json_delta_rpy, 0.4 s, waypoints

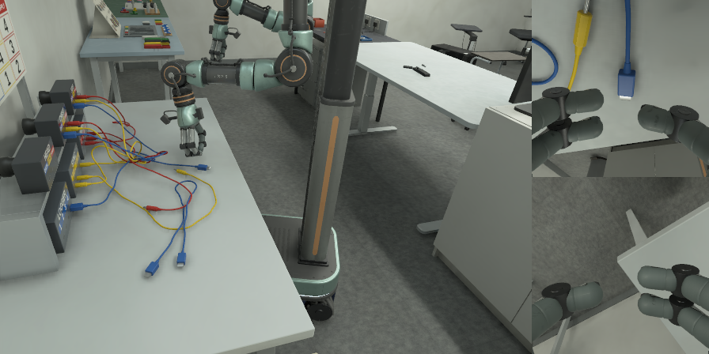R 350 -272 168, 8 1 -100, 14 99 2, 24, tips 0 -21 129, 12 20 130, -12 20 131. L 293 313 52, -25 15 -96, -10 -99 -12, 24, tips 0 21 130, 12 -20 130, -12 -20 130. Base. Camera 33 1250 580, 5 -85 -53, -99 -9 5

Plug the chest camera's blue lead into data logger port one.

{"right": {"position": {"x": -0.2, "y": 0.1, "z": 0.1}, "thumb": {"thumb_x": 0.0, "thumb_y": -0.5, "thumb_z": 0.3}, "index": {"index_x": 0.0, "index_y": -0.2, "index_z": -0.1}, "middle": {"middle_x": 0.0, "middle_y": 0.6, "middle_z": 0.2}}, "left": {"position": {"x": -0.7, "y": 3.9, "z": -49.3}, "rotation": {"roll": 0.4, "pitch": -0.3, "yaw": 1.2}, "grip": 0.18, "thumb": {"thumb_x": 0.0, "thumb_y": -1.5, "thumb_z": -0.5}, "index": {"index_x": 0.0, "index_y": 1.0, "index_z": 0.0}, "middle": {"middle_x": 0.0, "middle_y": 1.0, "middle_z": 0.0}}, "base": {"forward": 0.1, "left": 0.0, "turn_left": 0.0}}
